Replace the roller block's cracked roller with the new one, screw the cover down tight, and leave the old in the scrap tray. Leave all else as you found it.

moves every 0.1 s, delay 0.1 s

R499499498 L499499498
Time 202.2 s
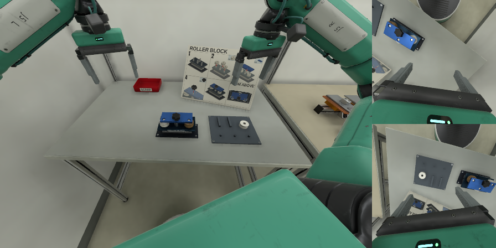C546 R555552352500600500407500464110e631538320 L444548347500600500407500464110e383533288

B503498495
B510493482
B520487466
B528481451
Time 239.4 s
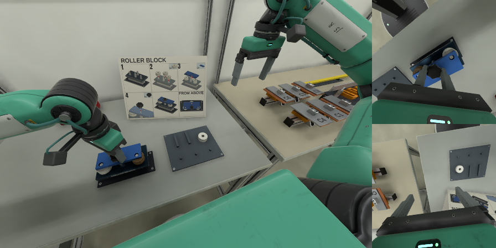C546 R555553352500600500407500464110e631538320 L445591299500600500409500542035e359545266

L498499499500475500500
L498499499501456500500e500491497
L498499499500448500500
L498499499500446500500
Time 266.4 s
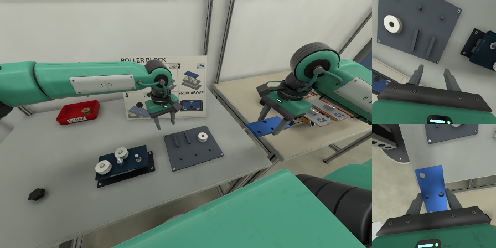C546 R573582326500600500469500595059e651561289 L482596340500600500412500452054e397530296

L555498496500507499500
L557500494500507499500
L555501494501506500500
L551502496501506500500e548502509
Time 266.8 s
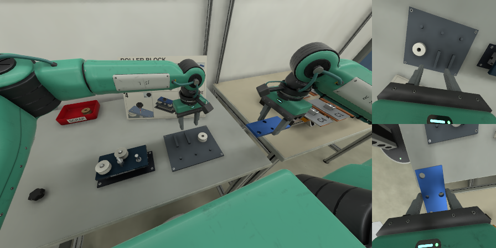C546 R573582325500600500469500595059e651561289 L506596338500600499408499461054e417531304

L535509497501505499500e533505506
L519515497500504499500
L505515498500503499500
L500510498
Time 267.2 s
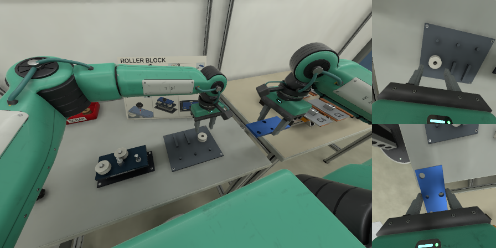C546 R573582325500600500469500595059e651561289 L519600338500600500406499467054e432533307

hold
hold
hold
L499499499
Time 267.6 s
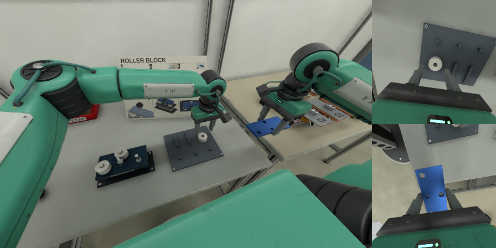C546 R573582325500600500469500595059e651561289 L520602337500600500405500468054e432535307

L499500499
L499504498
L499508497
L499512497
L499514498
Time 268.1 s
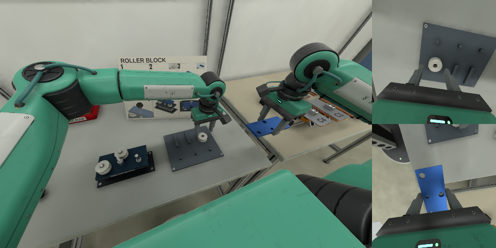C546 R573582325500600500469500595059e651561289 L520604337500600500405500468054e432536307

L499515498500501500500
L499514497
L499510497
L499506498
